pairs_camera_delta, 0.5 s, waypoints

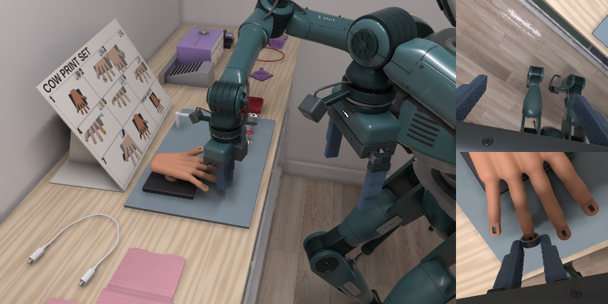R -6 62 924, -1 80 60, 46 -53 72, 23. L 177 32 610, -1 80 60, -19 -59 78, 110. Base. Camera 666, 1 -80 -60

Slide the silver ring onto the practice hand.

R: position x=-9 y=-3 z=+4 grip=-5
